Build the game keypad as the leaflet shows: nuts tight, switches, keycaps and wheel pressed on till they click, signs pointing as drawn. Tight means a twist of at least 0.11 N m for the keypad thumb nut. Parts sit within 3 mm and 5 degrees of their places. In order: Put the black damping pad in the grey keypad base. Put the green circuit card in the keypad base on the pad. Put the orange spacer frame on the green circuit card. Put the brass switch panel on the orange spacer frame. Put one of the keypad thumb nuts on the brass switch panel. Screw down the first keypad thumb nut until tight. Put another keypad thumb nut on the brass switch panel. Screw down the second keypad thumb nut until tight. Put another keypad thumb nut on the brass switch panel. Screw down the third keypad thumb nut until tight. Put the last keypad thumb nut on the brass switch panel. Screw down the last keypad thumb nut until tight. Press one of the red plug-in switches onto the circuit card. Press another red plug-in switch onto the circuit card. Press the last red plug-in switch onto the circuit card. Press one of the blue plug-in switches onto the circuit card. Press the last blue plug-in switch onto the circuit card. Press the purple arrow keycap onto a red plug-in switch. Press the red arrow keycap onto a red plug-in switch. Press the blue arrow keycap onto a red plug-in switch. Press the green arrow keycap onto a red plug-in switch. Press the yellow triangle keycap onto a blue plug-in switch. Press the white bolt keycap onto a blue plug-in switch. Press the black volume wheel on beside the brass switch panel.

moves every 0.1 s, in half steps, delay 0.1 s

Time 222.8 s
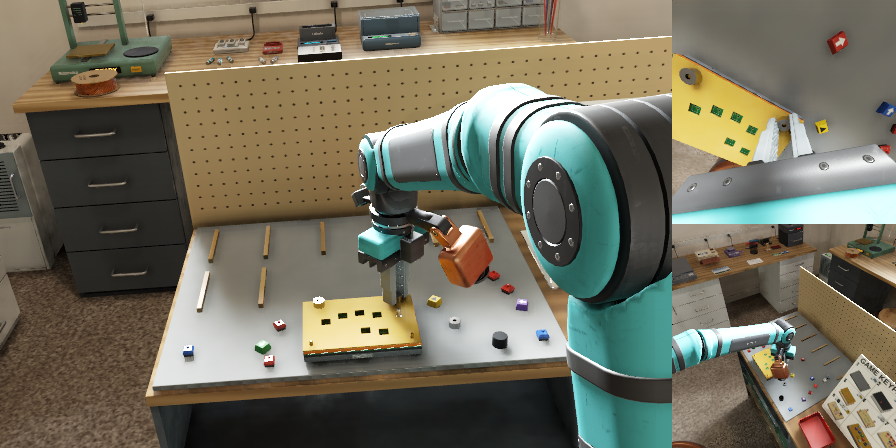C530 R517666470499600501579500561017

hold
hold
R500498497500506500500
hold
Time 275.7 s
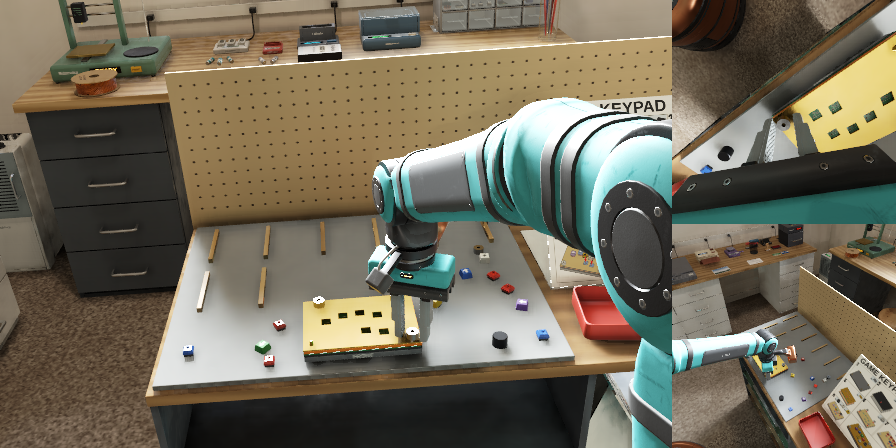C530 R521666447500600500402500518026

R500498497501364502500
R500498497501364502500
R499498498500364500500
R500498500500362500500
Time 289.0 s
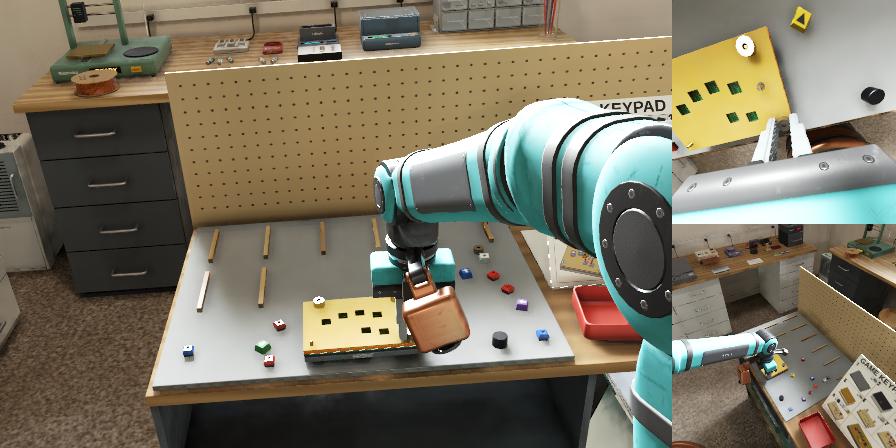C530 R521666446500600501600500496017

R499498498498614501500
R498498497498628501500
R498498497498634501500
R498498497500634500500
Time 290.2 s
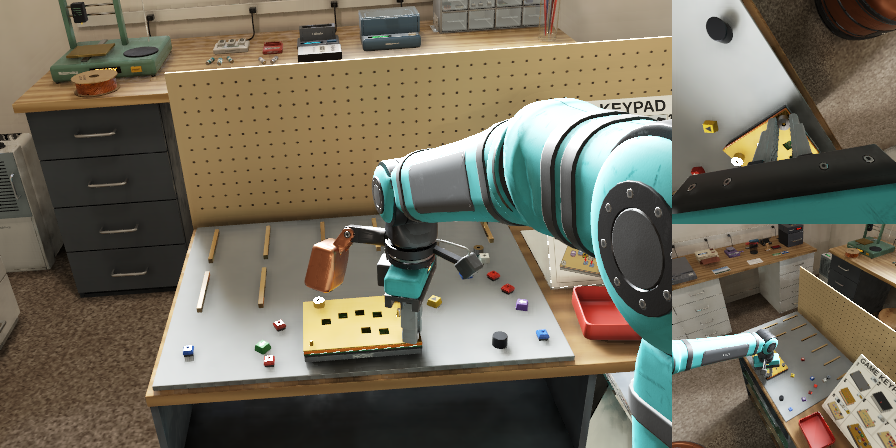C530 R521666447500600500452500412016

R500498497500636500500
R500498497500636500500
R499498498500636500500
R499498498500636500500
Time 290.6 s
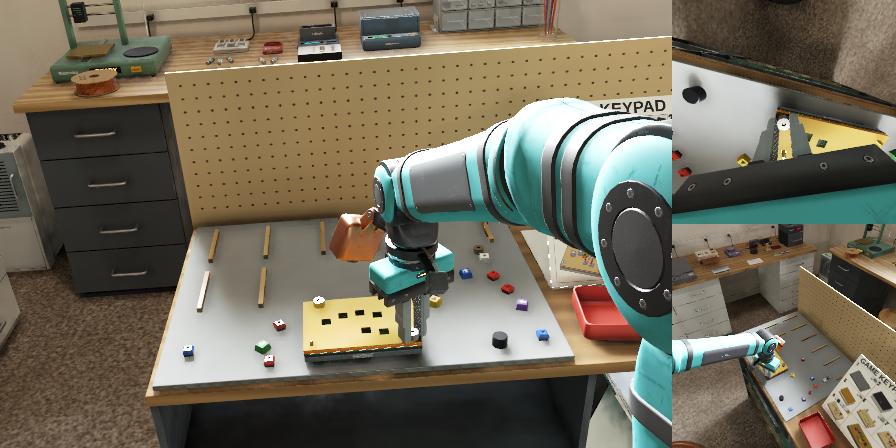C530 R521666447499600500406499466016

R499498498500636500500
R498496497500636500500
R498496497500636500500
R499496498500636500500
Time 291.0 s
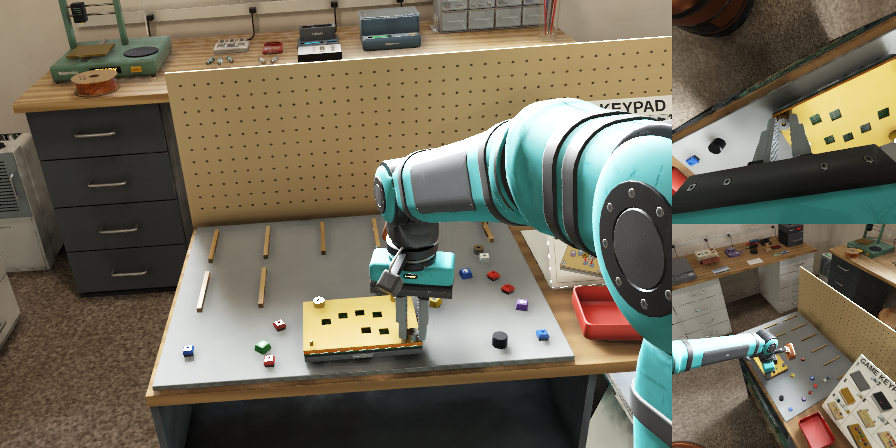C530 R522666447499600500407499537016

R499496498500636500500
R499498498500636500506
R499498498500636500500
R499498498500636500500
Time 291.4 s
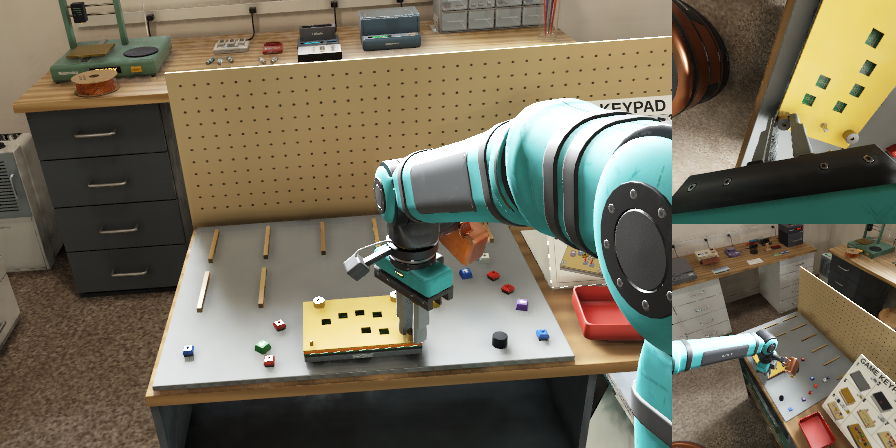C530 R522666446499600500455499589017

R500498500498624501500
R500498500498606501500
R500500500498578501500
R499498498499546498500
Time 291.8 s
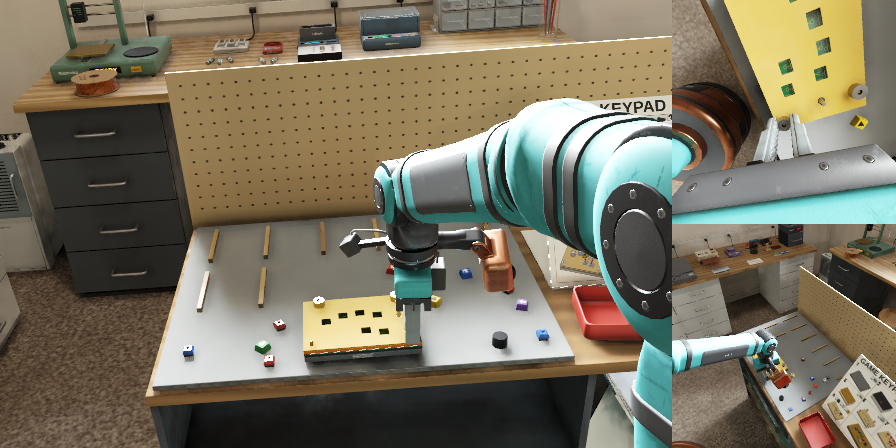C530 R522666446499600500517500599018

hold
hold
hold
hold
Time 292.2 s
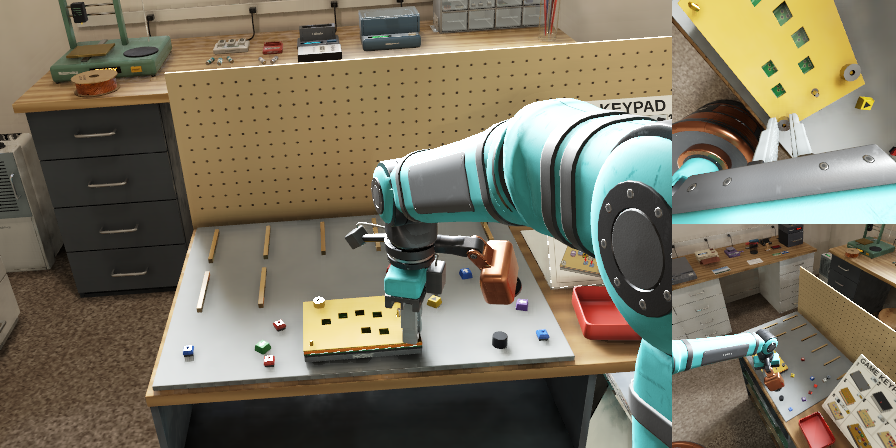C530 R522666446500600500531500595017

R502498499
hold
hold
R503500500
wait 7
R503500500500514500500
R503498500500532500500
R503498500502556499500
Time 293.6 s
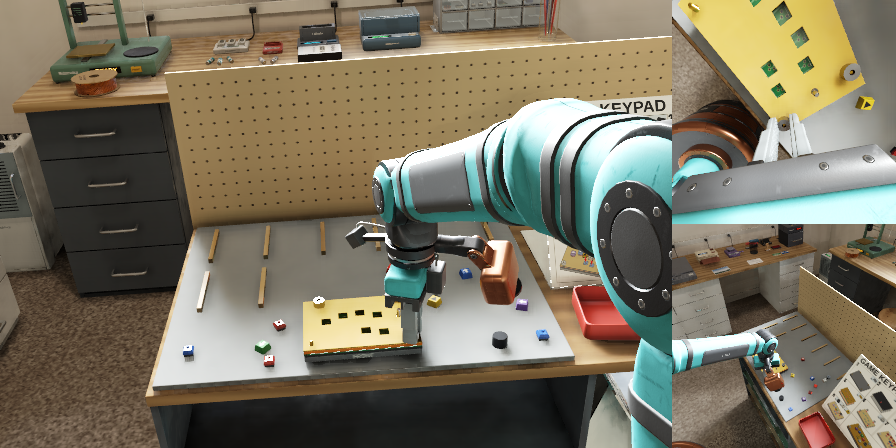C530 R522666446499600499534501594017

R503498500502576499500
R501498502502588499500
R501498502500594500500
R501498502500584500500
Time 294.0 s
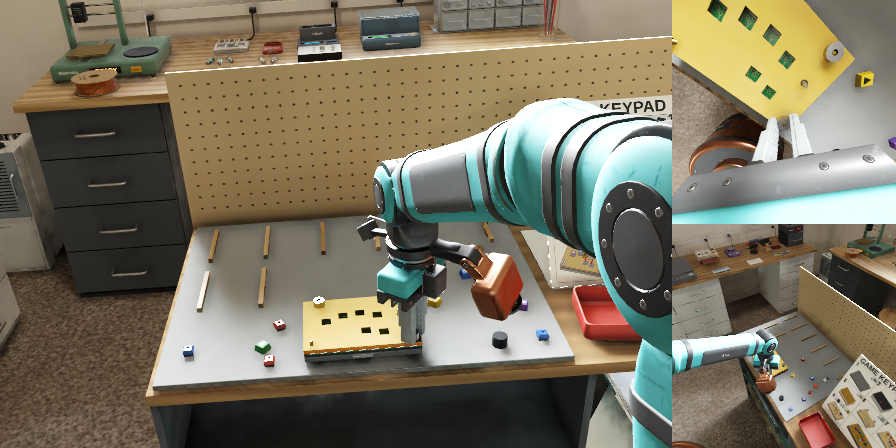C530 R522666446500600500566500575018

R503498500500568500500
R503498500500544500500
hold
hold
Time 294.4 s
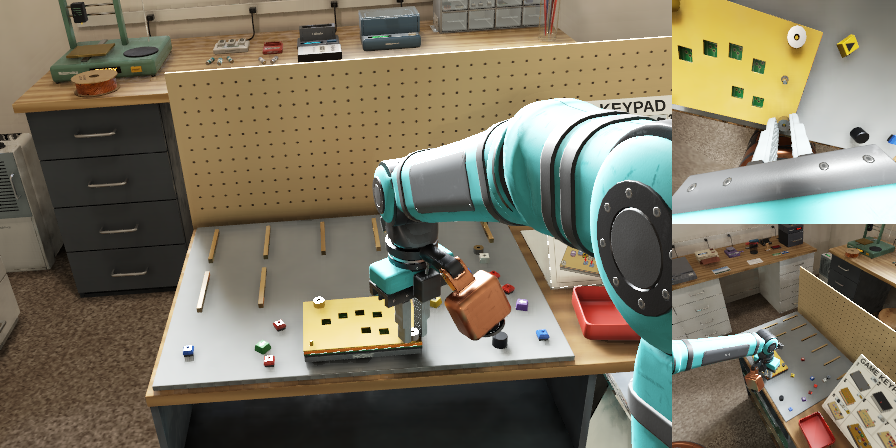C530 R521666446499600500588501548017

R503498500502504499500
hold
hold
hold
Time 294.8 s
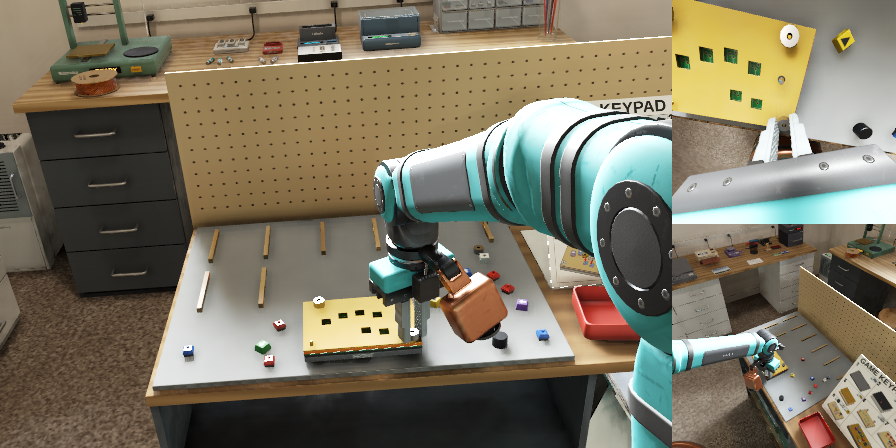C530 R521666446499600500589501545017

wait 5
R503498500502500499515
R503498500502500499511
hold
hold
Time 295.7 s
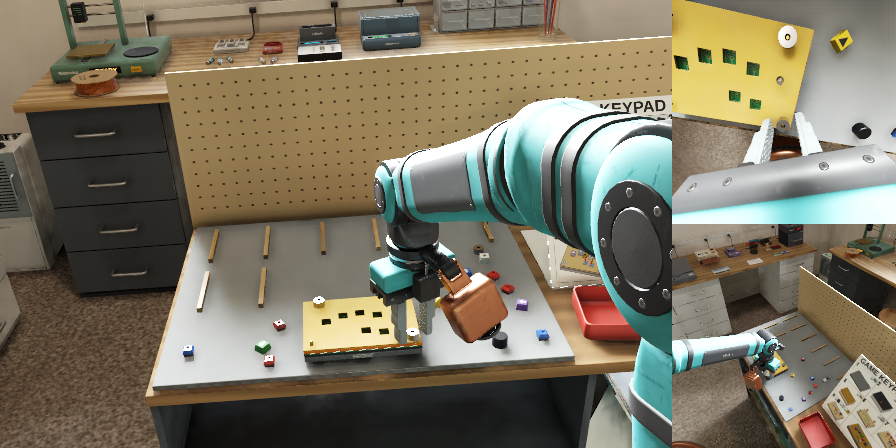C530 R522666446500600500589500545028

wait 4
R498498497
hold
hold
hold
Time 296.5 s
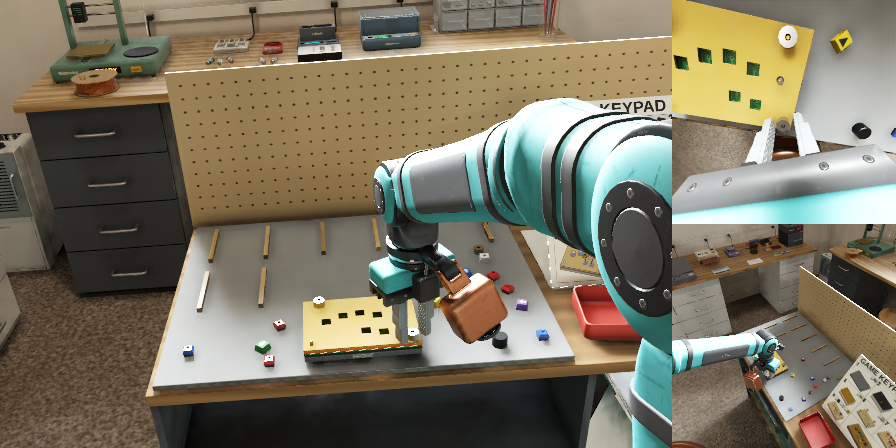C530 R522666446500600500589500545028

hold
R499490498500492500500
R500482497500484500505
R500468497500472500500
R502462499500462500500
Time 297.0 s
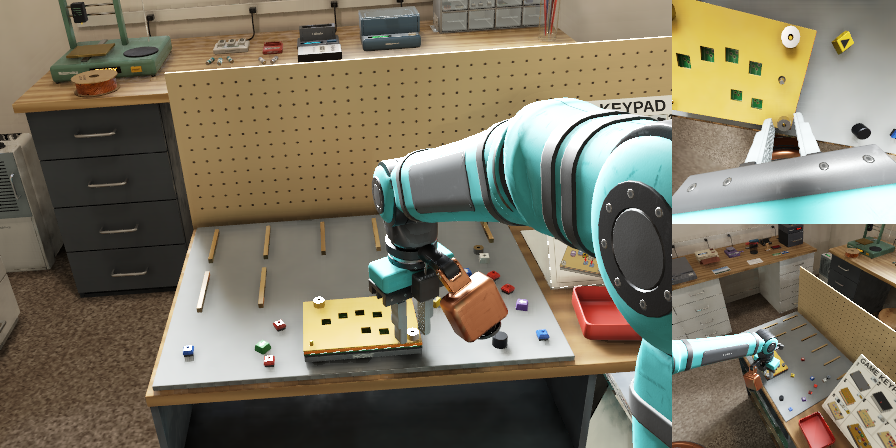C530 R521665446500600500587500549033

R500462500500456500500
R500468503500450500500
R501476509500448500500
R503484518500448500503
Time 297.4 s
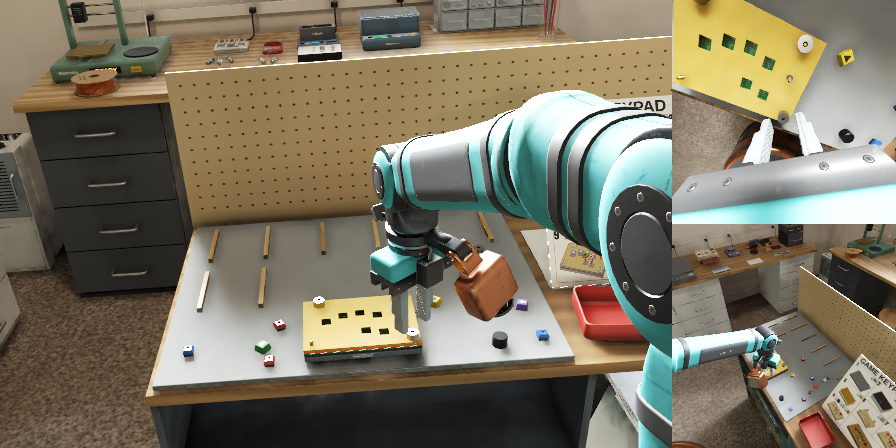C530 R522660446500600500573500568033

R506488533500448500500
R508492546500448500496
R509492557500448500500
R509494567501448502496
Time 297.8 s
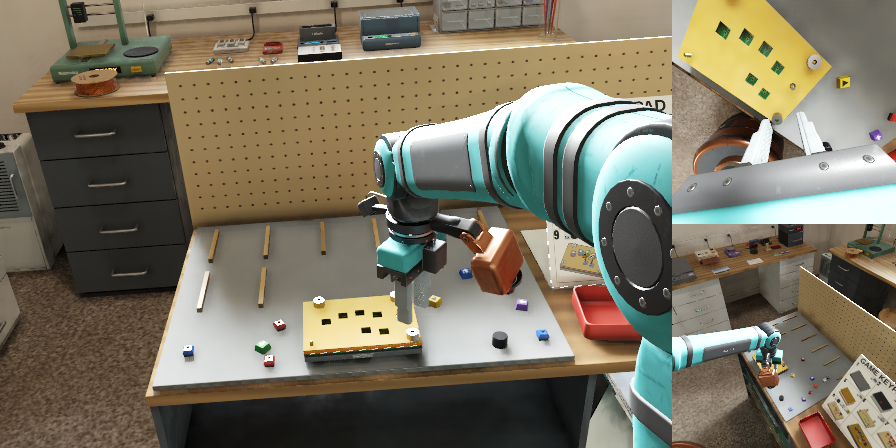C530 R523658452500600500552500586032

R512494575503448500500
R514496578503448500500
R517496579502448499500
R517496576502448499500
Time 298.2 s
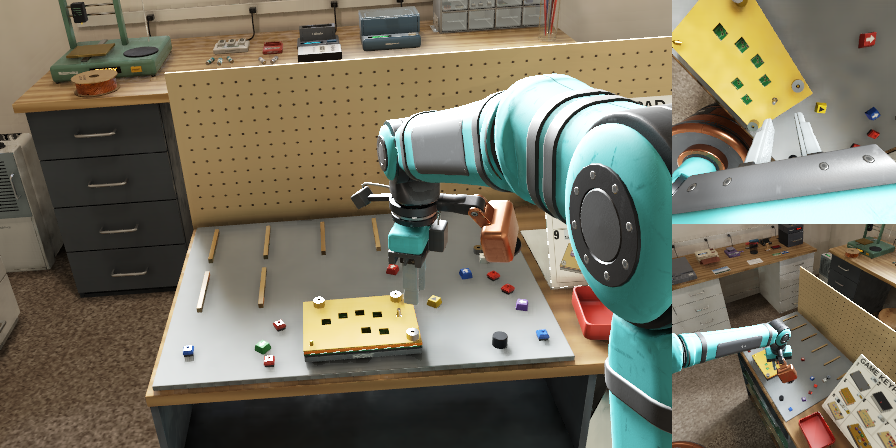C530 R524658463499600500526500597030

R520496577500448500500
R520498574500448500500
R521498568500448500500
R519498562503446500500
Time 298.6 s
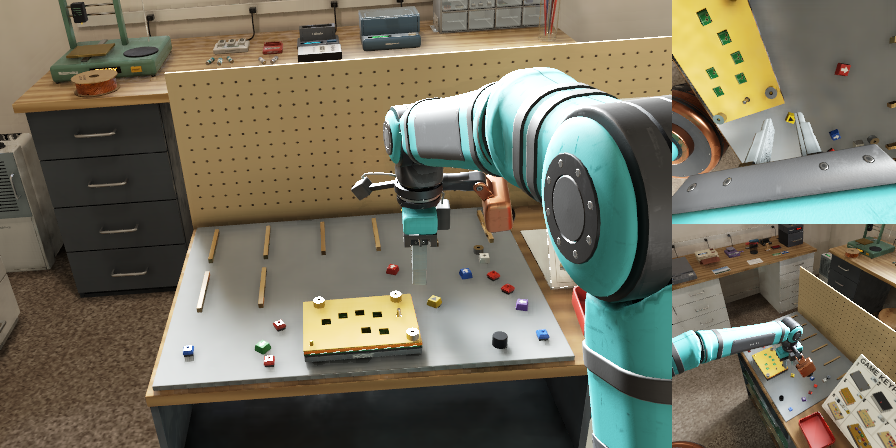C530 R528658475500600499498501600030

R520498559503446500500
R523498557503448500500
R528500556502448499500
R530500557502448499500
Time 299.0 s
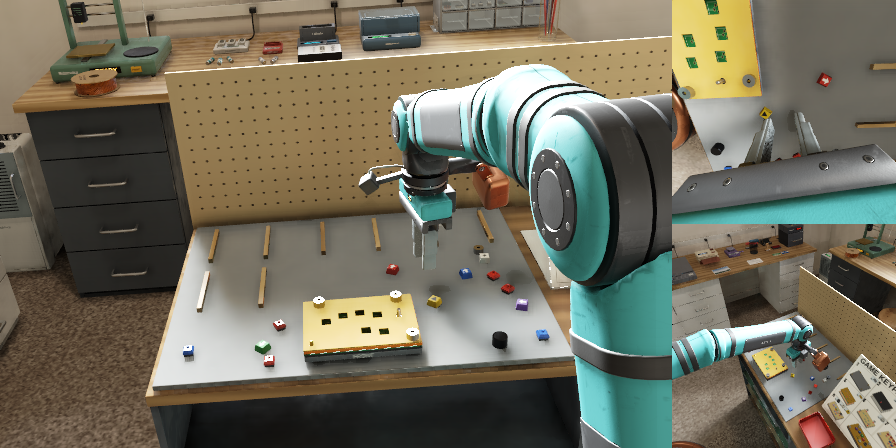C530 R530658484499600500473500596030

R531498554500448500500
R531498554500448500500
R534498552500448500500
R536498548502448499500
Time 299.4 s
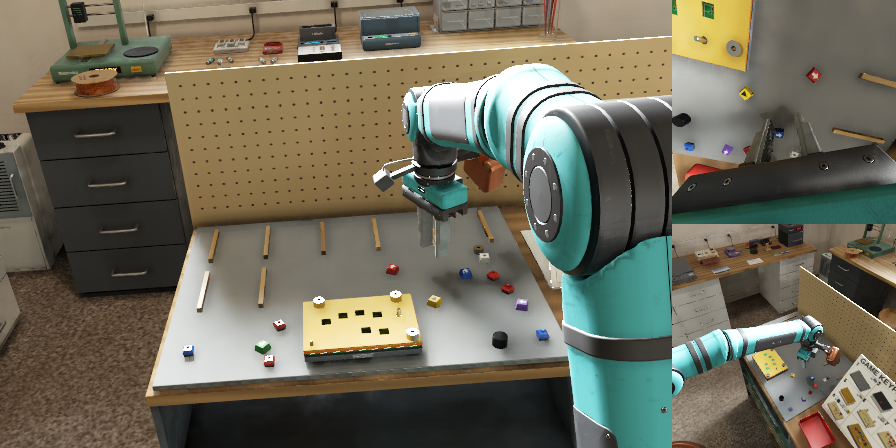C530 R536658494499600500445500583030

R537498542503448500500
R538500539503448500500
R538502537501448502500
R538506537500448500500
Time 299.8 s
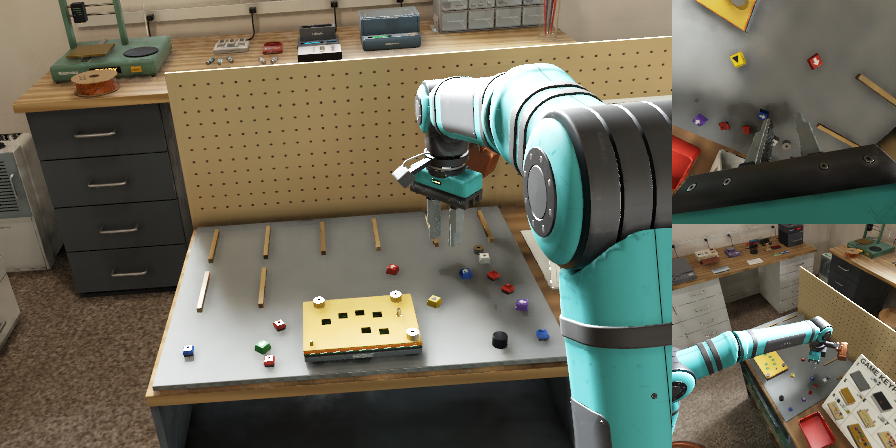C530 R541658501499600500424499565030

R540506533500448500500
R545506529502448499500
R548510527502448499500
R546510526502446499500
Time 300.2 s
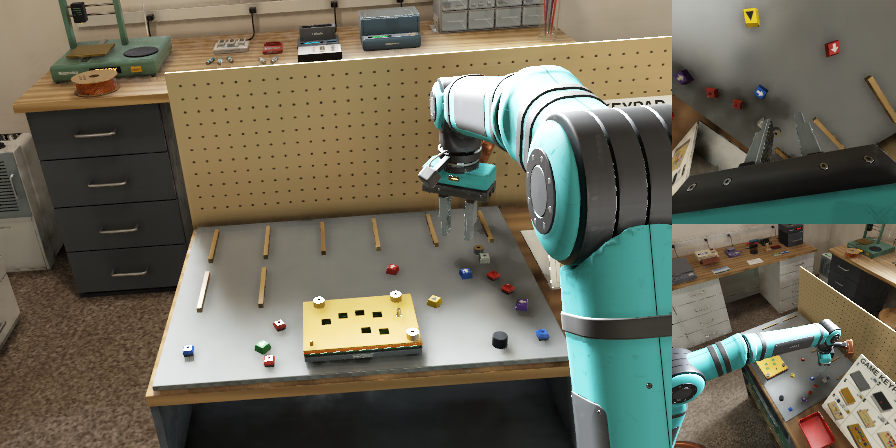C530 R548660506499600500409500541030

R538512522500446500500
R531516520500448500500
R524520517500450500500
R519522513501452502500
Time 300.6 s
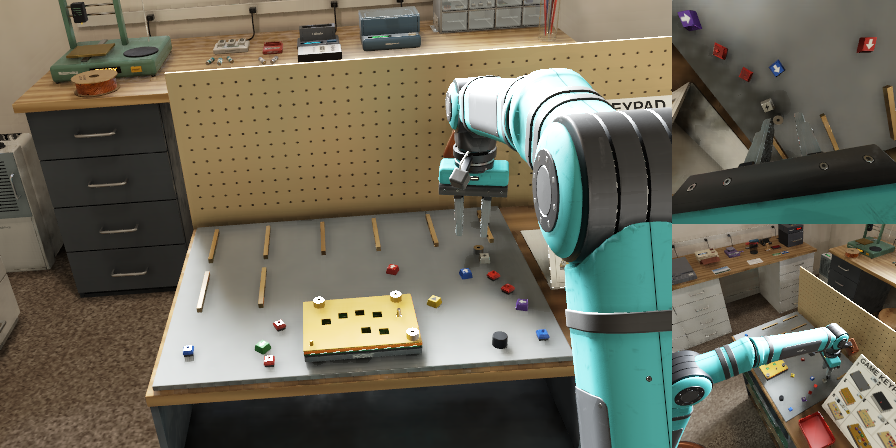C530 R553662510500600500401500517030

R514524510500458500500
R511522505500466500500
hold
hold
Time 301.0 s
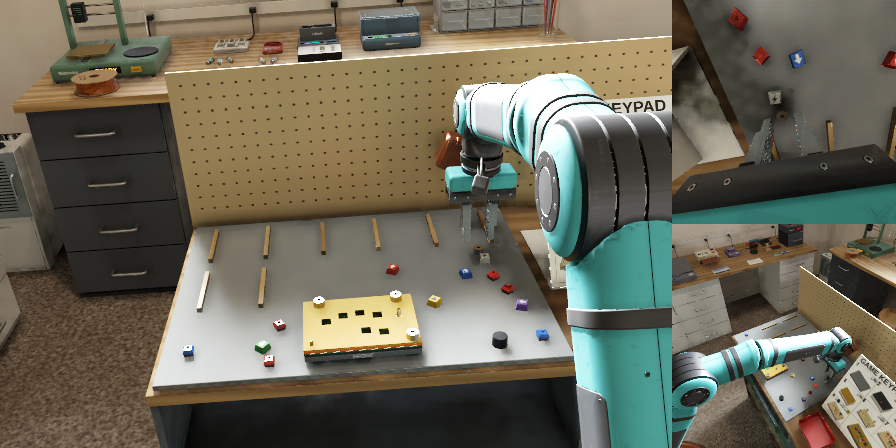C530 R556666512499600499400499491030

hold
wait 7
R499500498
R499504498502500499503
R497512500
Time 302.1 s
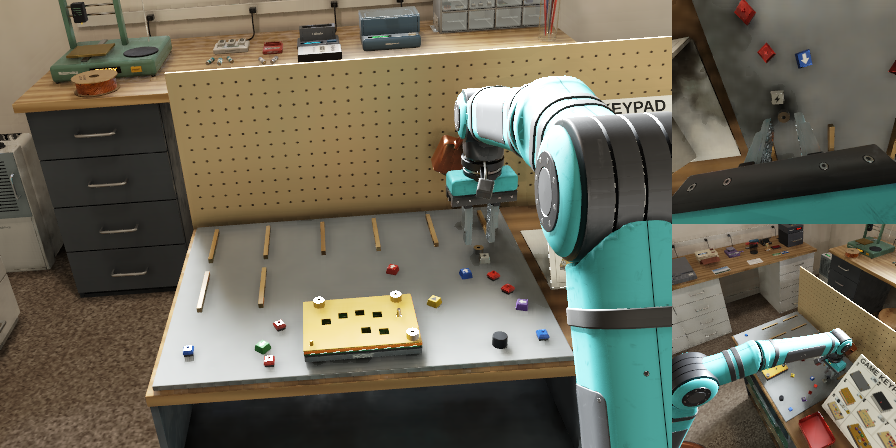C530 R556667512500600499401499489030

R496516498500500500496
R496520498
R498520497
R498516497
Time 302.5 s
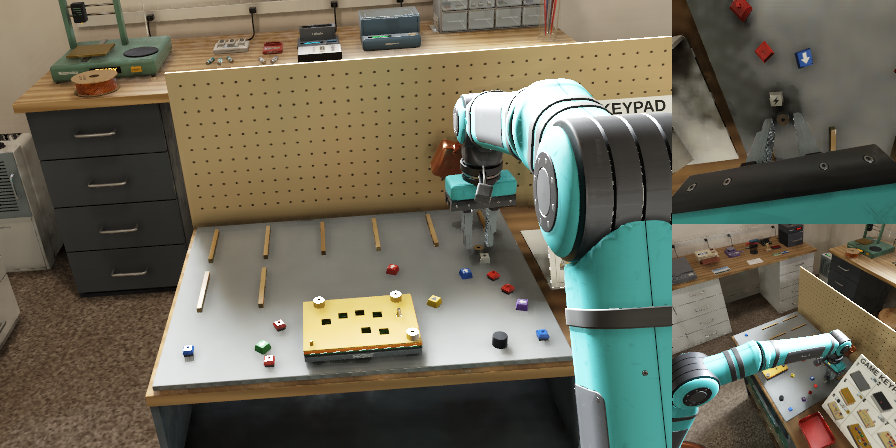C530 R556670512500600499401500489028

R499510496
R498506497
hold
hold
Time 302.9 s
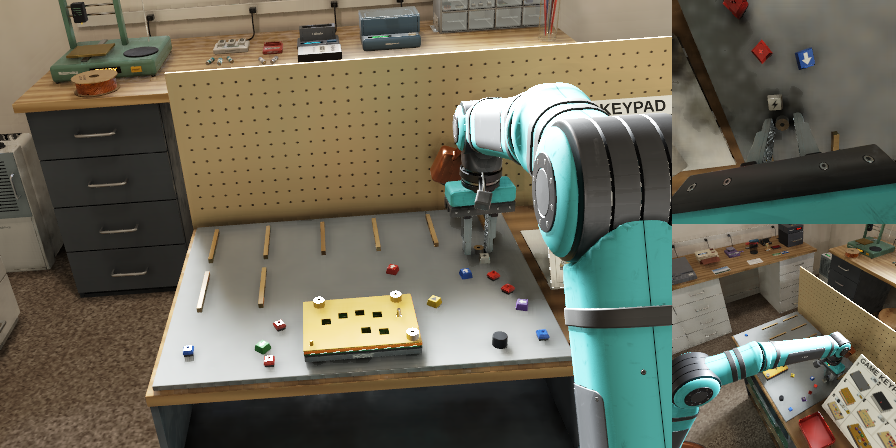C530 R556672512500600499401499489028

hold
hold
R500496497503500500496
hold
R500496497500500500496
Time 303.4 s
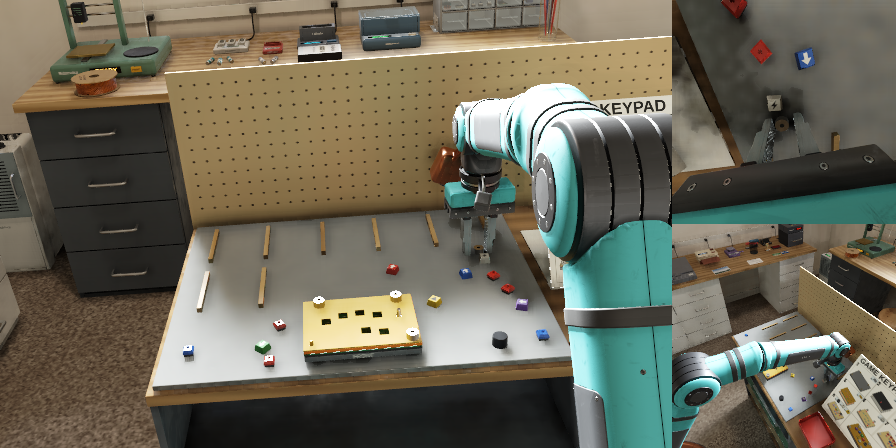C530 R556672512500600499401499489024

R499496498500500500500
R499496498500500500496
hold
R499496498500500500496
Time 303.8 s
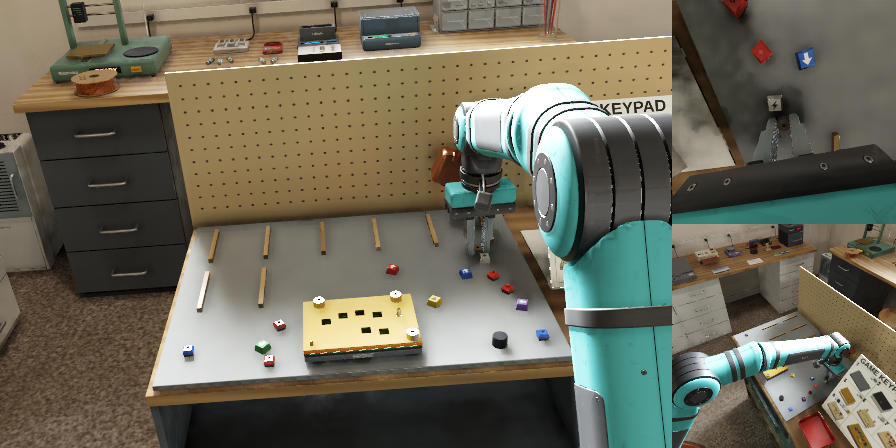C530 R556672512499600500401499489017

hold
hold
hold
hold
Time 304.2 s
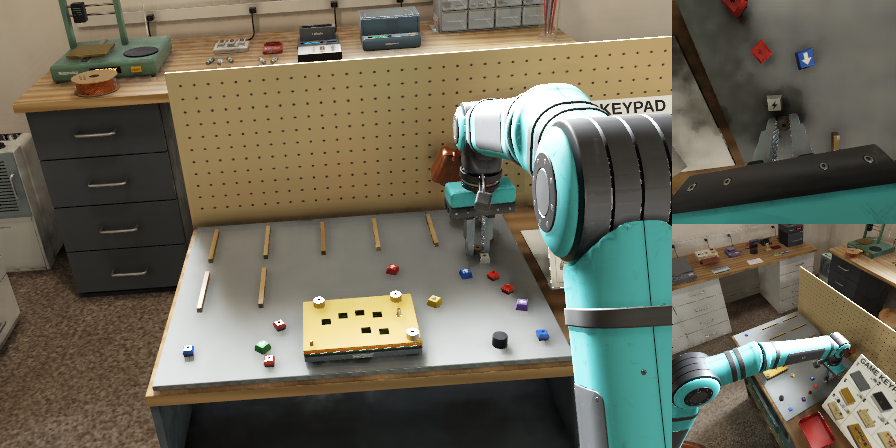C530 R556672512499600500401499489017

hold
R498490497500492500500
R498482497500484500500
R496470498502472499500
R493460497502464499500
R490458500500456500500
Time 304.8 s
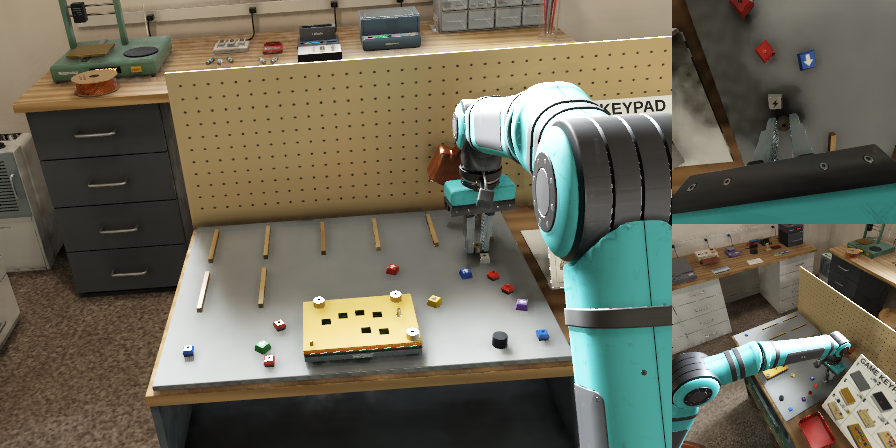C530 R555670512500600500402500480017

R487460499500452500500
R482468498500450500500
R478472493500450500500
R472476485500450500500
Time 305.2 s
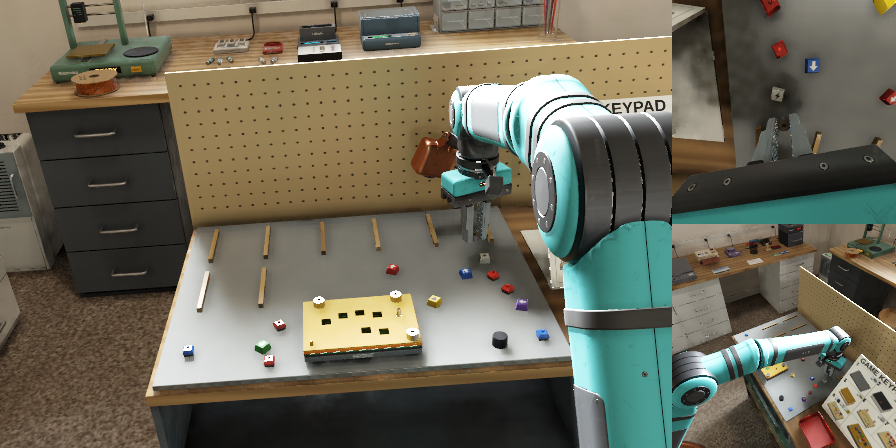C530 R554665512500600500409500459017

R469480478500448500500
R464480469501448502500
R459480463501448502500
R454482456501450502500
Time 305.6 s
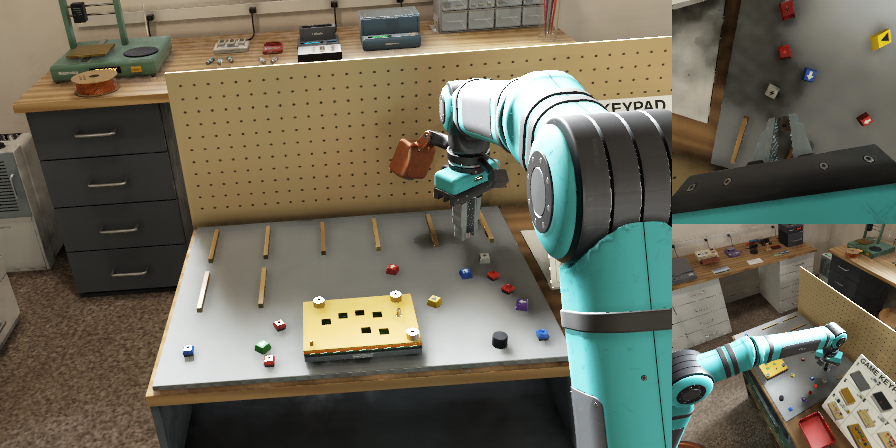C530 R549662510500600500423500436017

R448486451500450500500
R446488448500450500500
R446488445500448500500
R446490445498448501500
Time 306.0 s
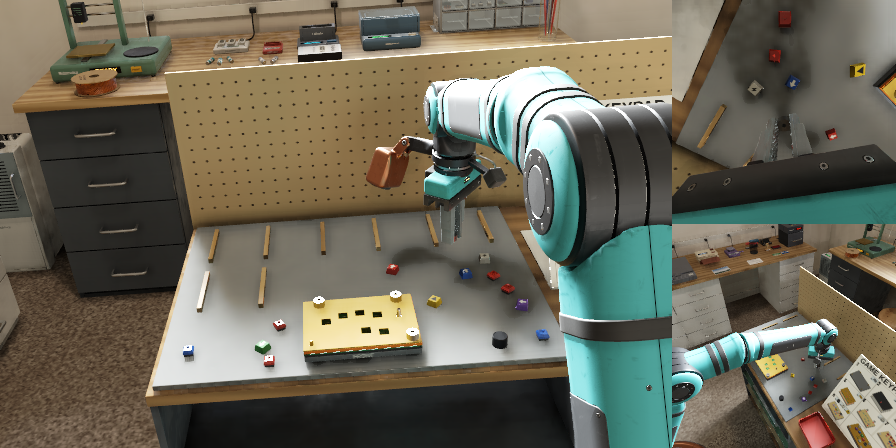C530 R541660502500600500446500416017

R447492447498448501500
R450494447500448500500
R452494446500448500500
R453494447500450500500
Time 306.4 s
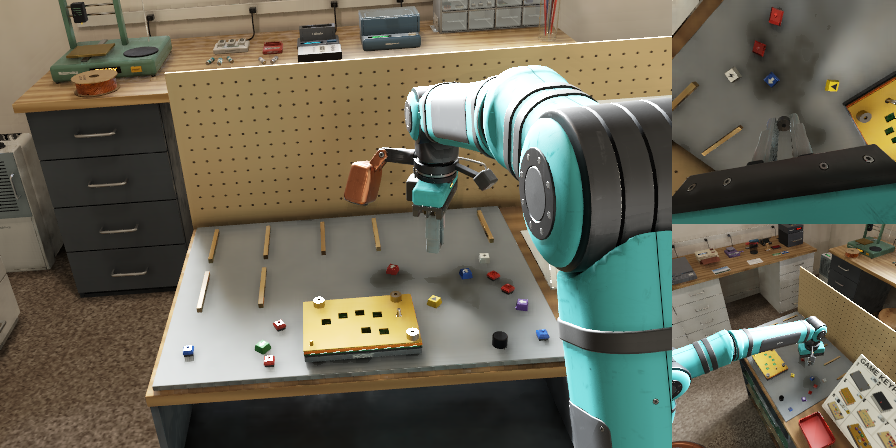C530 R533659494500600500472500404017

R453494447500450500500
R453494447500450500500
R453492447500448500500
R455492446500448500500
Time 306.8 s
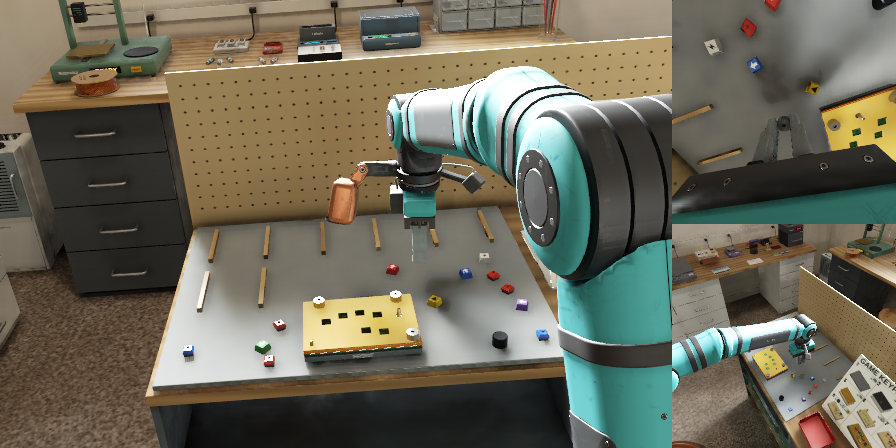C530 R526659487500600500495500400017

R453494447500448500500
R452494446500448500500
R453494447500450500500
R453494447500450500500
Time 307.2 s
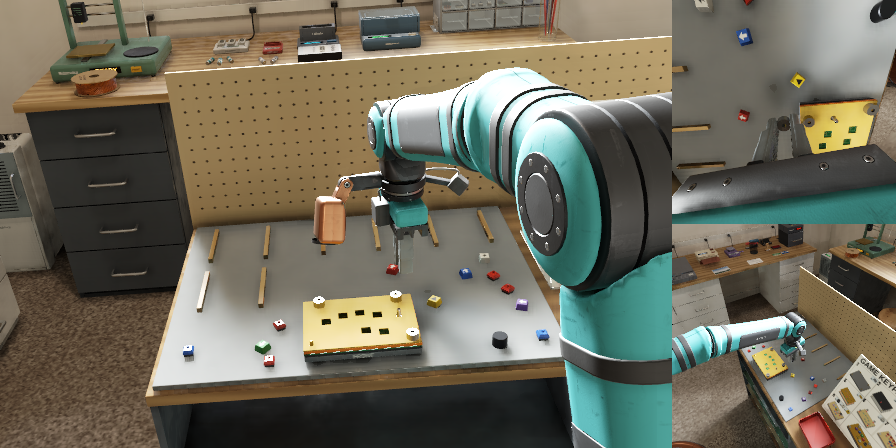C530 R519658478500600500526500403017

R454494449500450500500
R453496447498448501500
R454498449498448501500
R455500451498448501500
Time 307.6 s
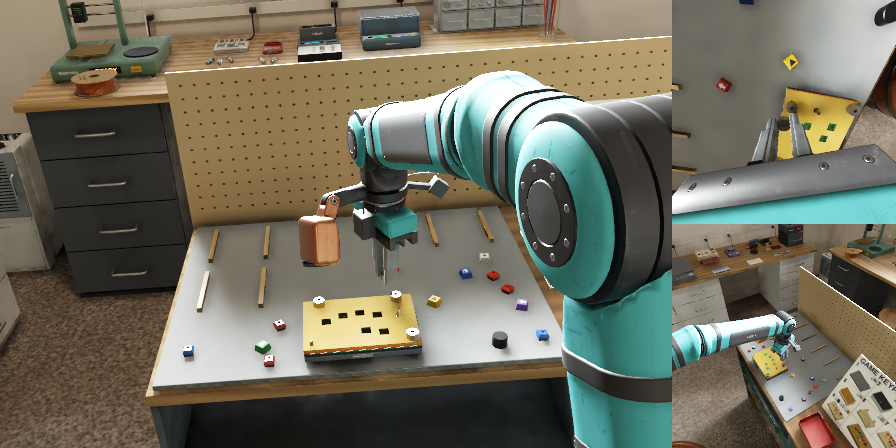C530 R511658470500600500551500414017

R455502451500448500500
R457502452500448500500
R459500453500448500500
R459498453500450500500
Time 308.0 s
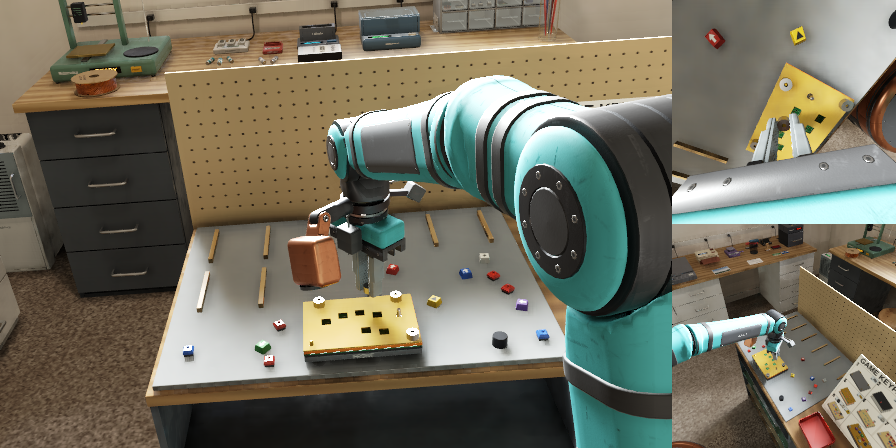C530 R505659463500600500573500432017

R462496453500450500500
R460498454500450500500
R459500456500448500500
R458500458500448500500
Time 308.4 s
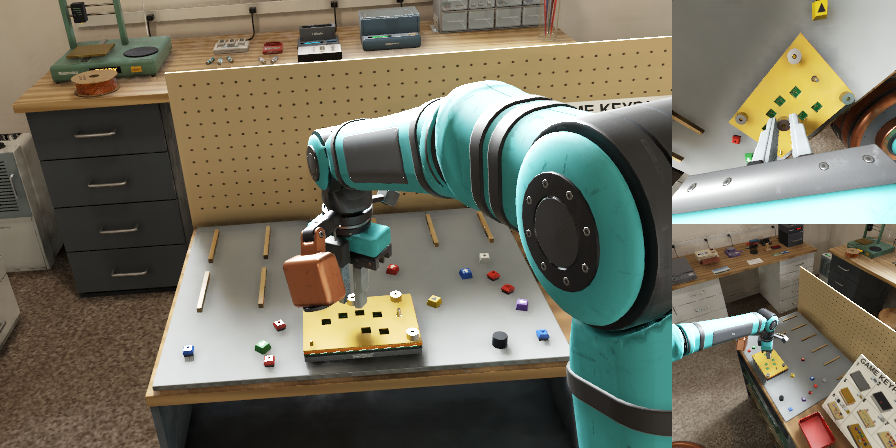C530 R499659456500600500589500454017

R457500460500448500500
R458502461500448500500
R462504463500448500500
R465504468500448500500
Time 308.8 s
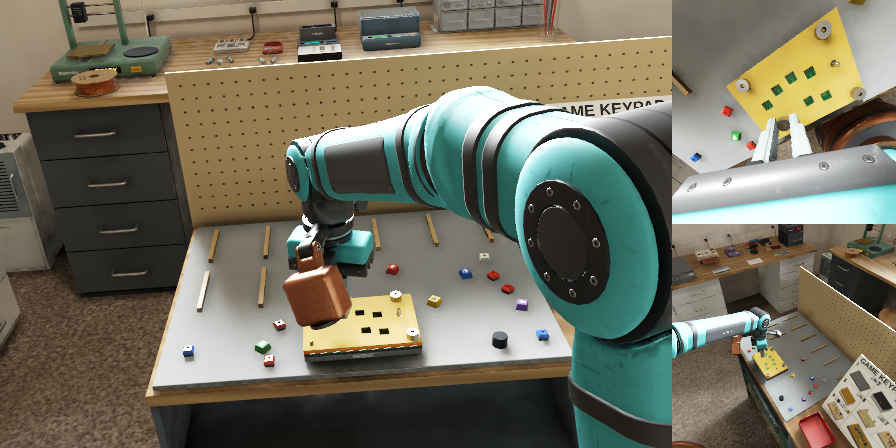C530 R492659450500600500598500480017

R470506472498450501500
R474508477498450501500
R478512479500454500500
R483514483500460500500
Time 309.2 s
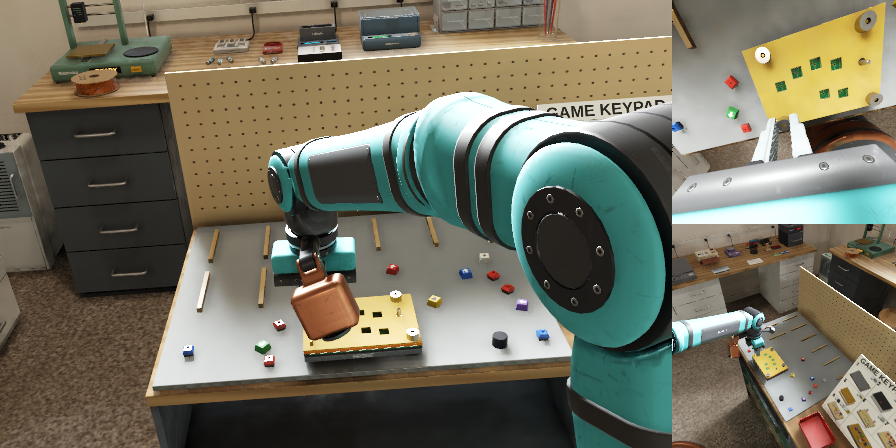C530 R487660446500600500600500507017

R488512486501468502500
R493508490
hold
R499500496500496500500
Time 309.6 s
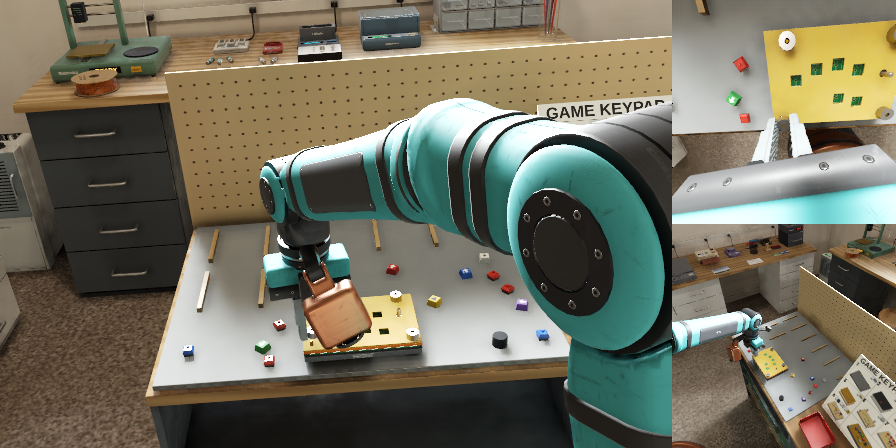C530 R486663444499600500597501523017

hold
hold
R500496500
hold
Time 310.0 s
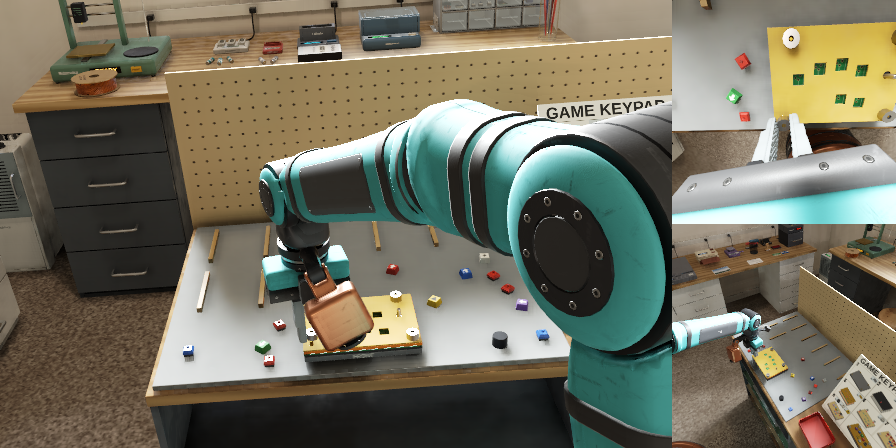C530 R485663444500600500597500524017

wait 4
R499502498
R498508497
R498510497
R498508497
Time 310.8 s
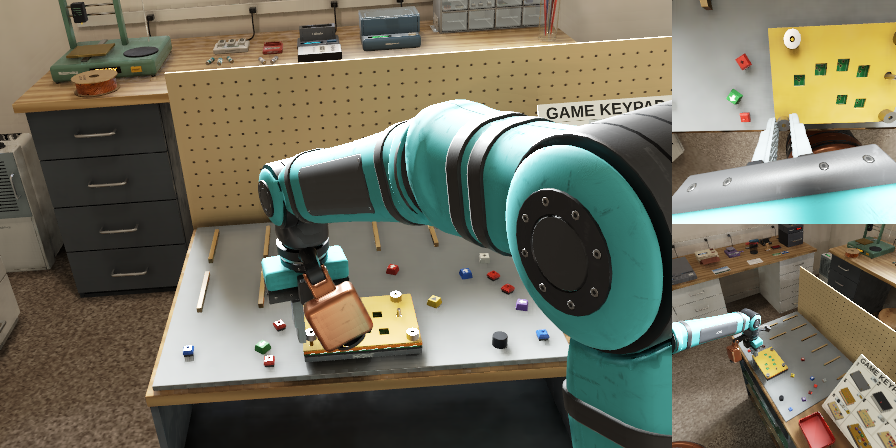C530 R485664444500600500597500524017

R499506498
R499504498
R500504500
R500504500
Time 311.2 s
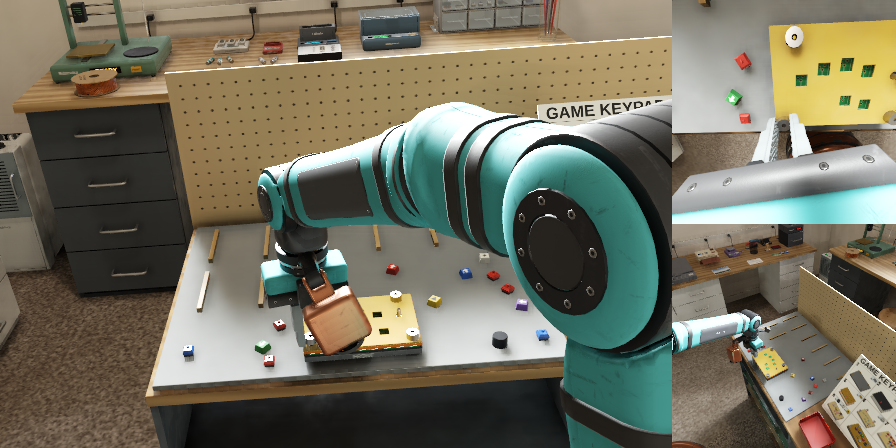C530 R485665444500600500597500524017

R500506500
R499506498
hold
R497502500
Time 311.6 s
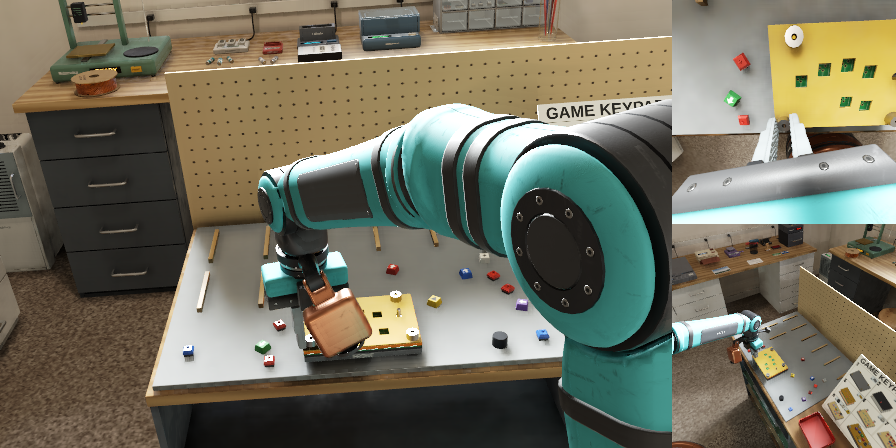C530 R485666444500600500597500524017

hold
hold
hold
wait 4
R497502500501520502500
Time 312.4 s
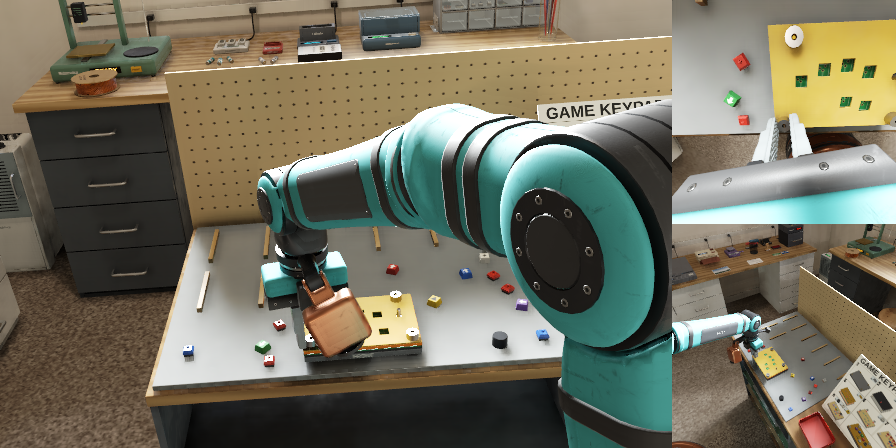C530 R485666444500600500597500524017

R497504500501544502500
R496502498501578502500
R498502497500604500500
R497500495498624501500
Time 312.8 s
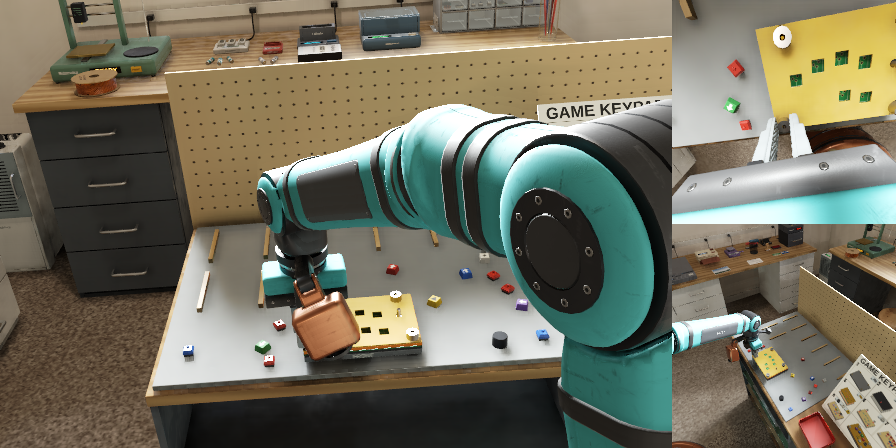C530 R485666444500600500600500500017

R497500495500634503500
R495500496500638503506
R495498496500638503500
R495498496500638503500
